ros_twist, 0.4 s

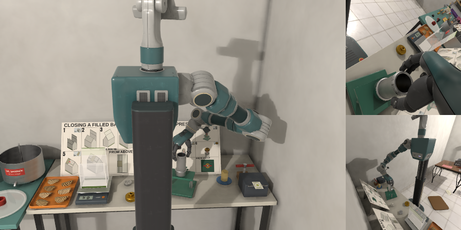R 374 -144 953, 1 -1 -100, -34 94 -1, 56, tips 15 11 125, 24 82 126, 6 83 126, -10 41 65, -21 39 59. Base. Camera -869 -5 1688, 92 -7 -38, -7 -100 2

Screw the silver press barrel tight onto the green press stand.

twist: {linear: {x: -0.005, y: 0.002, z: 0.000}, angular: {x: 0.00, y: 0.01, z: 1.93}}
gripper: {position: 0.056}
thumb: {thumb_x: 0.000, thumb_y: 0.000, thumb_z: 0.000}
index: {index_x: 0.000, index_y: 0.000, index_z: 0.000}
middle: {middle_x: 0.000, middle_y: 0.000, middle_z: 0.000}
ring: {ring_x: 0.000, ring_y: 0.000, ring_z: 0.000}
little: {little_x: 0.000, little_y: 0.000, little_z: 0.000}
cmd_vel: {linear: {x: 0.000, y: 0.000}, angular: {z: 0.000}}
